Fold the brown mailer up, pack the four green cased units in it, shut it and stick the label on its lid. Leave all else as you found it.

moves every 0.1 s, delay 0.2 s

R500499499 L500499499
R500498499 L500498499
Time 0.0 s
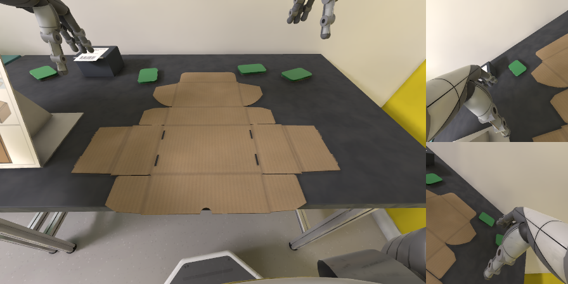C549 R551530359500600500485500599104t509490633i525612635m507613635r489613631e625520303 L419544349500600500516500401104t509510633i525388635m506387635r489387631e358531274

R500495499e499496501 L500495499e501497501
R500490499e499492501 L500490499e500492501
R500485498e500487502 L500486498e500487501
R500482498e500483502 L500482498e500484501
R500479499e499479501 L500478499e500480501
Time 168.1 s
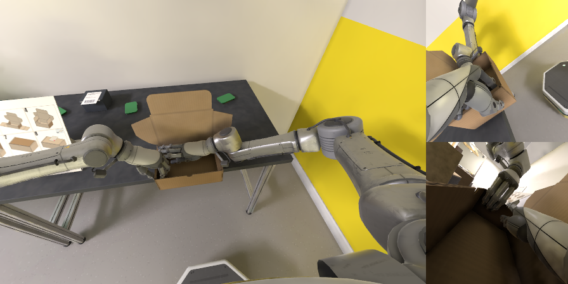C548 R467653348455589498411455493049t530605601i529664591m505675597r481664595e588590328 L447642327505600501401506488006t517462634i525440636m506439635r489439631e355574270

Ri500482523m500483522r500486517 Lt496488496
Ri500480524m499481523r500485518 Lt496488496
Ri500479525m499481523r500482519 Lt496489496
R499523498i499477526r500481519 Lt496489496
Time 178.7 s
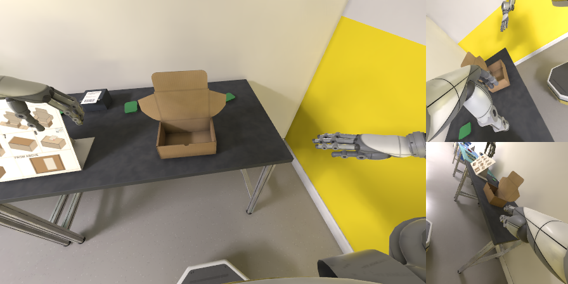C549 R604616323485598509415482550039t530605601i529655605m505666610r481656605e645519241 L387586337505600502406505467087t510501634i525398635m507397635r489397631e346539246

L496500502500496501500
L493500507500492502500
L489500511500488502500e501494503
L484500515500484503500
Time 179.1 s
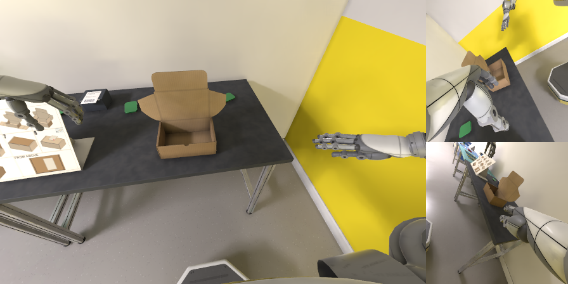C549 R604616323485598509415482550039t530605601i529655605m505666610r481656605e645519241 L386586338504600502407505465087t510501634i525398635m507397635r489397631e346539246

L480498518501480503500
L477498522502476503500e501494500
L473495525504473503500e501492500
L470491527506471502500e501492500
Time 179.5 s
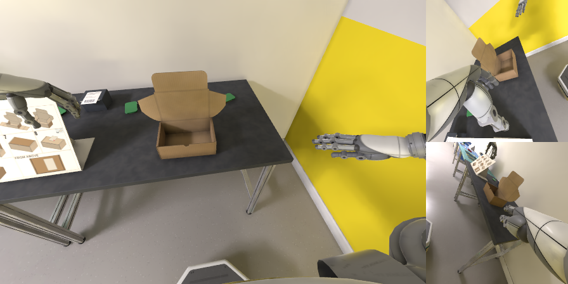C549 R604616323485598509415482550039t530605601i529655605m505666610r481656605e645519241 L378586346500600502419501441087t510501634i525398635m507397635r489397631e346537246

L466487529508470500500e501493498
L464482530511470499500e502490498
L464476530514470497500e502489497
L466470529517472495500e501491496
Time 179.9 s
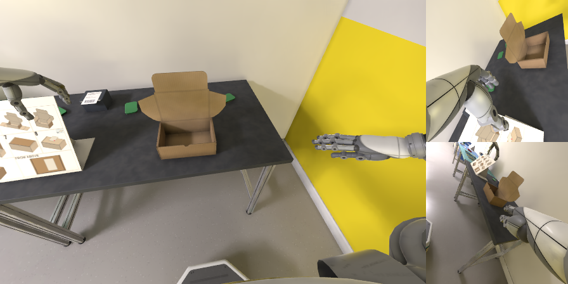C549 R604617323485598509415482550039t530605601i529655605m505666610r481656605e645520242 L367584357497600507446504416087t510501634i525398635m507397635r489397631e347534246

L468465527519475493500e501491496
L472461524521478492500e501491496
L479458520522482490500e502489495
L487457515522488487500e502490494
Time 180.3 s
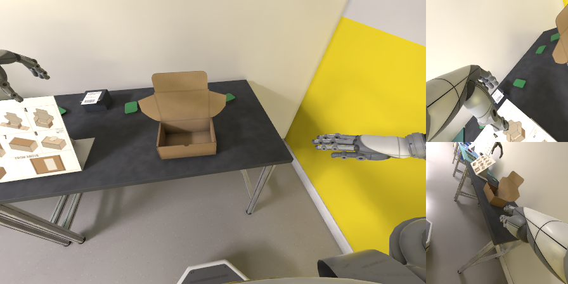C549 R604617323485598509415482550039t530605601i529655605m505666610r481656605e645519242 L352572370498596527484526405087t510501634i525398635m507397635r489397631e347530244

L495458510521494486500e501493494
L502462504518499484500e501493494
L510468498514504483500e501493494
L515475493510508484500e501494494
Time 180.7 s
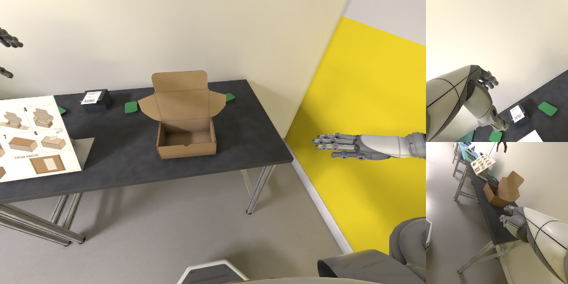C549 R604616323485598509415482550039t530605601i529655605m505666610r481656605e645519241 L346554379506584554509553416087t510501634i525398635m507397635r489397631e348525242

L511480491507510493500e501494497
L506487489504512505500e502492499
L506493485500515512500e502492502
L507502480495517514500e502492503
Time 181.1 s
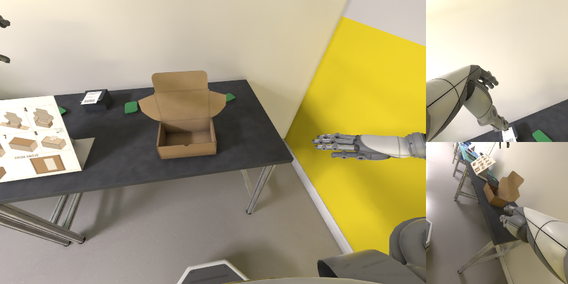C549 R604616323485598509415482550039t530605601i529655605m505666610r481656605e645519242 L350543378525572565513564424087t510501634i525398635m507397635r489397631e349522238

L502513477490515514500e502492503
L493524475485511513500e502493503
L488530472482508512500e503492500
L483532471481505510500e504490500
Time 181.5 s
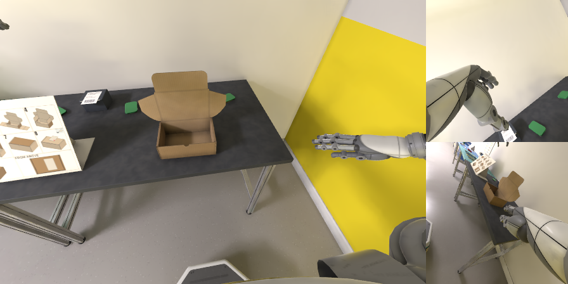C549 R604617323485598509415482550039t530605601i529655605m505666610r481656605e645519242 L351545371524580555488559420087t510501634i525398635m507397635r489397631e349520237

L480531469480502510500e504489500
L477528469480500509500e504490501
L476525470481498508500e504491501
L478521472483497507500e504492501
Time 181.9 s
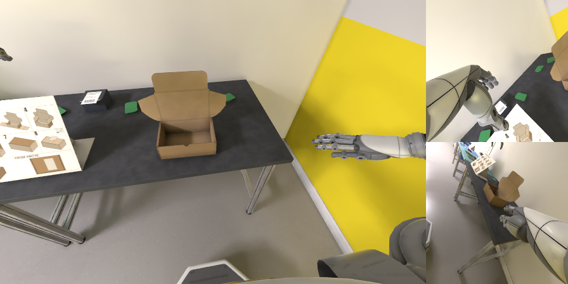C549 R604617323485598509415483550039t530605601i529655605m505666610r481656605e645519242 L345559358514594531474534410087t510501634i525398635m507397635r489397631e351516236

L480517475486497506500e504492501
L483512479489497505500e504491502
L487508484491497504500e503493503
L493504490494498503500e501497503
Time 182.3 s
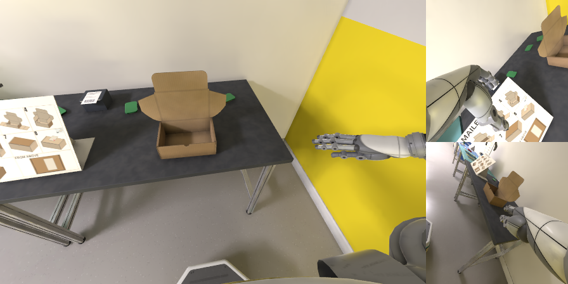C549 R604616323485598509415482550039t530605601i529655605m505666610r481656605e645519242 L334569345503600507475507403087t510501634i525398635m507397635r489397631e352512236

L497502495e495514507
Le495514507
Le495514507
Le495514507
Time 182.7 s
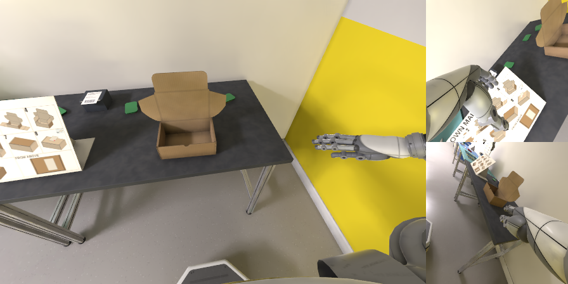C549 R604617323485598509415482550039t530605601i529655605m505666610r481656605e645520242 L331571341500600500477500403087t510501634i525398635m507397635r489397631e352512236

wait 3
B502503499
B506509496
B512518492
B517526489
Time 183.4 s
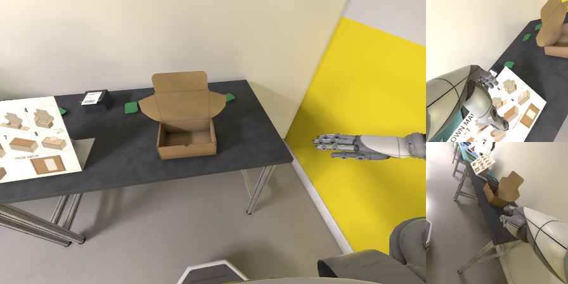C548 R604617323485598509415482550039t530605601i529655605m505666610r481656605e645520242 L331571341500600500477500403087t510501634i525398635m507397635r489397631e352512236

B522533486
B527539483
B531545481
B535550479
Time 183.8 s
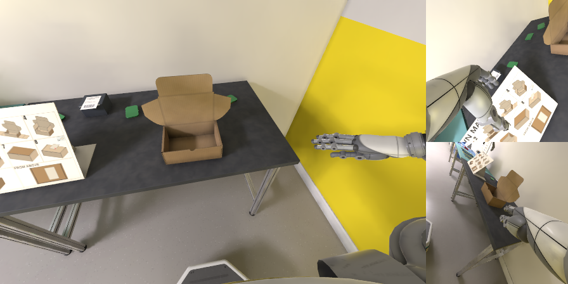C548 R604617324485598509415482550039t530605601i529655605m505666610r481656605e647520242 L331572341500600500477500403087t510501634i525398635m507397635r489397631e354512235

B537554477
B539556476
B540558475
B541559475
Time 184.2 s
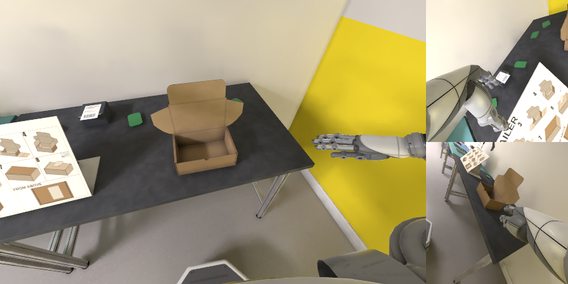C549 R604617324485598509415482550039t530605601i529655605m505666610r481656605e648520242 L331572341500600500477500403087t510501634i525398635m507397635r489397631e355512233

B540558475
B539556476
B536552478
B533548479
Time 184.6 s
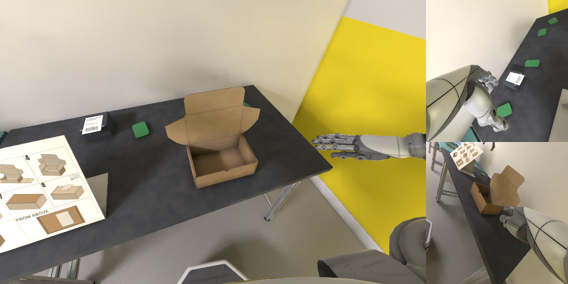C549 R605617323485598509415483550039t530605601i529655605m505666610r481656605e646520242 L331572341500600500477500403087t510501634i525398635m507397635r489397631e353512236

B530544481
B526538484
B521531487
B516523490
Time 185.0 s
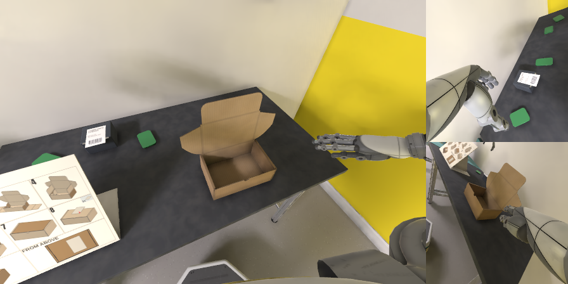C549 R605617323485598509415483550039t530605601i529655605m505666610r481656605e648519241 L331572341500600500477500403087t510501634i525398635m507397635r489397631e355512234

B510515493
B505507497
hold
hold
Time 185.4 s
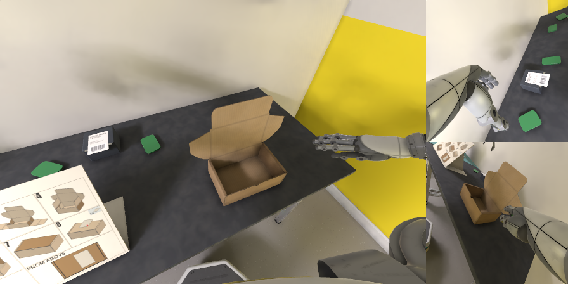C549 R605617323485599509415483550039t530605601i529655605m505666610r481656605e647519241 L332572341500600500477500403087t510501634i525398635m507397635r489397631e354512234

hold
hold
hold
hold
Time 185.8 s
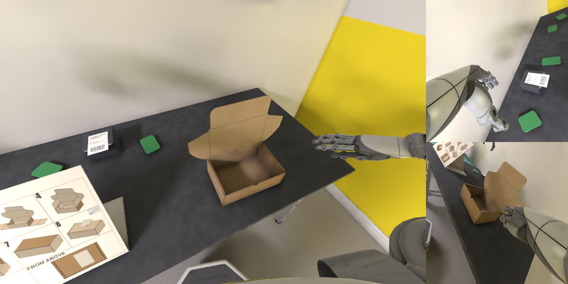C549 R604617323485598509415482550039t530605601i529655605m505666610r481656605e645519242 L331571341500600500477500403087t510501634i525398635m507397635r489397631e352512236

hold
hold
L501519497e496509500
L500540496e493518498
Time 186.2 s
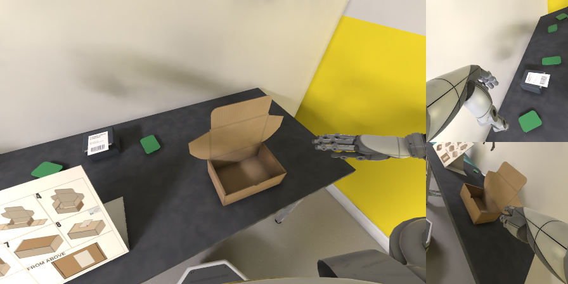C549 R604617323485598509415483550039t530605601i529655605m505666610r481656605e645520242 L331572341500600500477500403087t510501634i525398635m507397635r489397631e352512236

L499551494500499500500e494516500
L499550495
L501548496
L502546496
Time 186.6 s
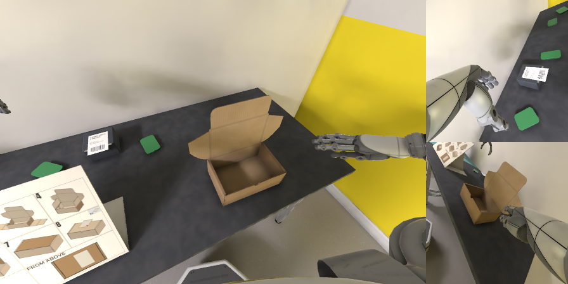C549 R604617323485598509415483550039t530605601i529655605m505666610r481656605e645520242 L331588340500600499478499402087t510501634i525398635m507397635r489397631e350517235

L501545498
L500545498
L500545499
L500545499
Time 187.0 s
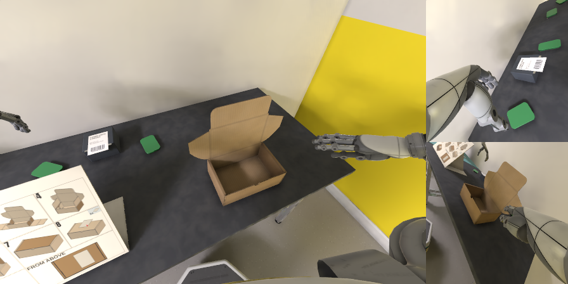C549 R604617323485598509415482550039t530605601i529655605m505666610r481656605e645520242 L331608339500600499478499403087t510501634i525398635m507397635r489397631e349521239

L500545499
L500541499
L501525499
L501508498
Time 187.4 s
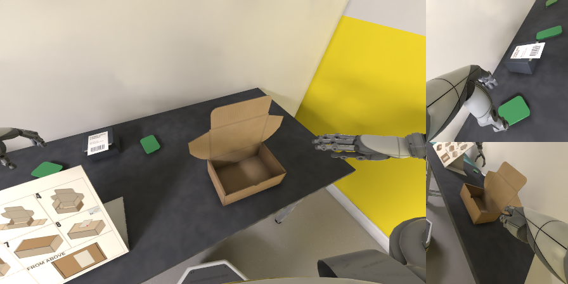C549 R604617323485598509415482550039t530605601i529655605m505666610r481656605e645520242 L331627339500600499478499403087t510501634i525398635m507397635r489397631e348528246

hold
hold
L500499499
hold
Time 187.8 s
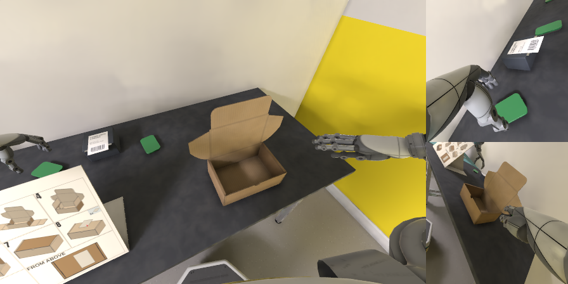C549 R604617323485598509415482550039t530605601i529655605m505666610r481656605e645519242 L331631339500600500478500402087t510501634i525398635m507397635r489397631e348531248

L500506500
L499518499500501500500
L499527499
L499528499501502500500
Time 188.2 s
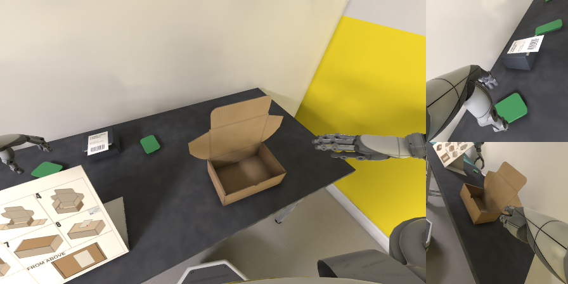C549 R604617323485598509415482550039t530605601i529655605m505666610r481656605e645520242 L331633339500600500478500403087t510501634i525398635m507397635r489397631e348532249

L500524499
L499520498
L500517499
L500516499
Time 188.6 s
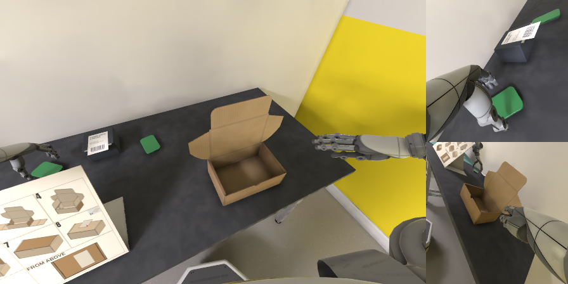C549 R604617323485598509415483550039t530605601i529655605m505666610r481656605e645520241 L331645339500600500475500403087t510501634i525398635m507397635r489397631e347539252

L501511499
L501505499
hold
hold
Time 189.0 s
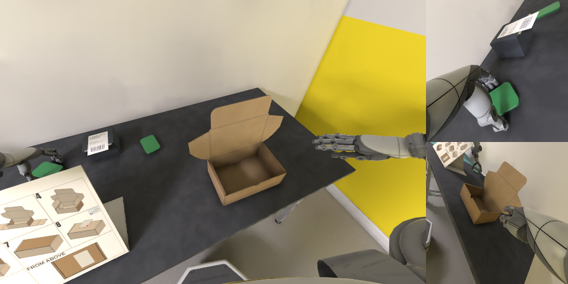C549 R604617323485598509415482550039t530605601i529655605m505666610r481656605e645519241 L331651339500600500475500403087t510501634i525398635m507397635r489397631e347544253

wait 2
L501499500
hold
L501499500
hold
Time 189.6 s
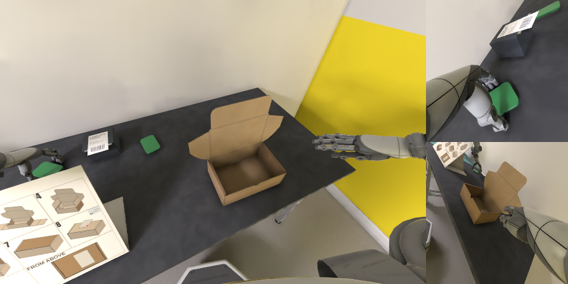C549 R604617323485598509415482550039t530605601i529655605m505666610r481656605e645519242 L331651339500600500476500403087t510501634i525398635m507397635r489397631e347545253

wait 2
Lt500498500i500505500m500504500r500504500
Lt501494500i500509500m500507500r500507500
Lt501491500i500511500m500510500r500510500
Lt502490500i500511500m500511500r500510500
Lt502490500i500506500m500511500r500511500
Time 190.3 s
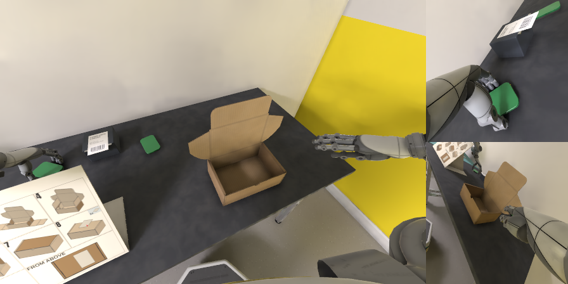C549 R604617323485598509415482550039t530605601i529655605m505666610r481656605e645519242 L331651339500600500475500403078t511497634i525404635m507402635r489402631e347545254

Lt502490500i500505500m500505500r500505500
Lt500501500i500501500m499500500r500501500
Lt500490500i500507500m500502500r500501500
Lt501478498i499512499m500506499r500503500
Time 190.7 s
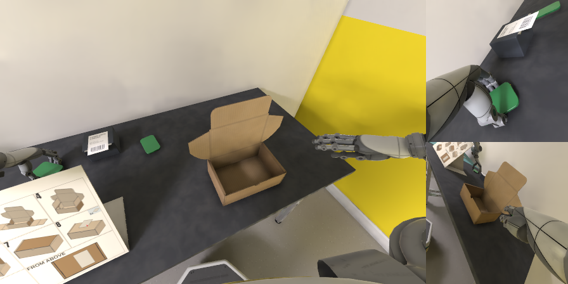C549 R604617323485598509415482550039t530605601i529655605m505666610r481656605e645519242 L331651339500600501475501403064t512491634i525411635m506411635r489411631e347545254

Lt502469495i499516498m500508498r500504500
Lt502471495
Lt502470495i499518498m500510499
Lt502471495r500505499
Lt502471495
Lt502470495
Lt502470495r500504500
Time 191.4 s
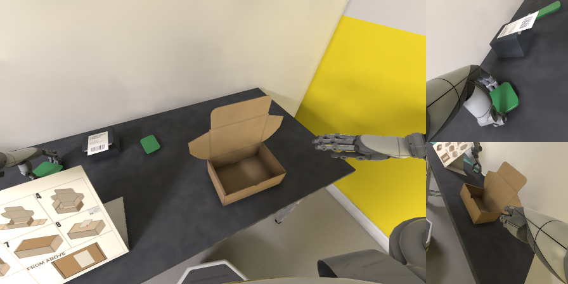C549 R604617323485598509415482550039t530605601i529655605m505666610r481656605e645519242 L331651339500600500476500403060t512489634i525413635m507412635r489411631e347545254

Lt502470495
Lt502469495
Lt502470495m500509498
Lt502470495
L500497499t502470495
L500494499t502470495
L500486499t502469495
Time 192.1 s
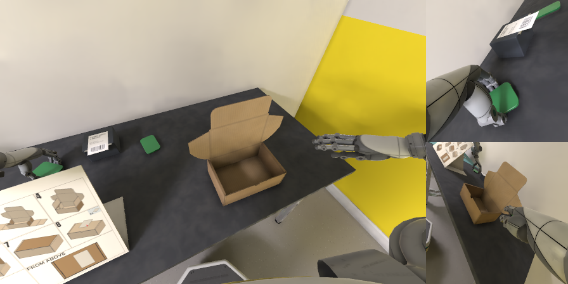C549 R604617323485598509415482550039t530605601i529655605m505666610r481656605e645519242 L331651339500600501476501403060t512489634i525413635m507412635r489411631e347545254

L501477499t502469495
L501466499t502470495
L500456499t502470495
L501450499t502469495
